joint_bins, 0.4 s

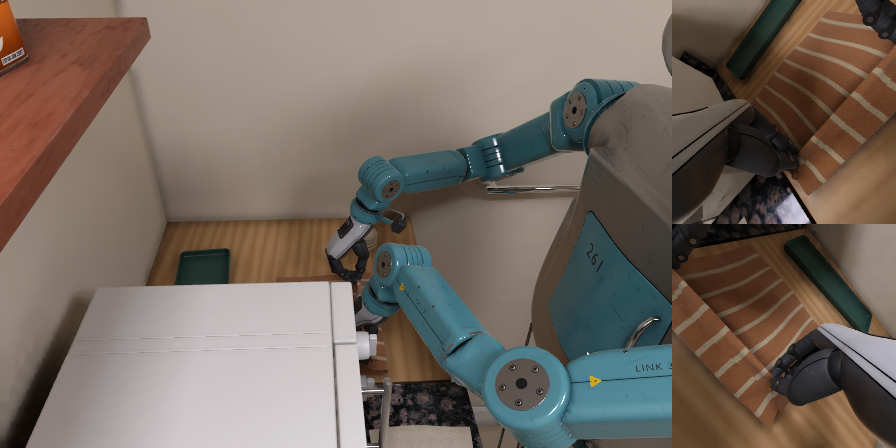R joints 9 48 -14 109 43 -79 21, 396 -348 947, -27 1 -96, 96 6 -27, 0, tips 16 44 122, 23 53 124, 4 51 123. L joints 60 -14 -85 64 35 -79 68, 414 -147 948, -24 6 -97, -95 19 25, 0, tips 16 -41 125, 22 -52 126, 4 -47 124. Torso joints 441. Base. Camera 542 472 1704, -10 -79 -60, -99 13 0

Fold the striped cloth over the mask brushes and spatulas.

139 123 122 112 131 125 121 1 128 128 128 128 128 128 128 128 128 127 119 127 106 126 134 124 0 128 128 128 128 128 128 128 128 128 128 128 128 128
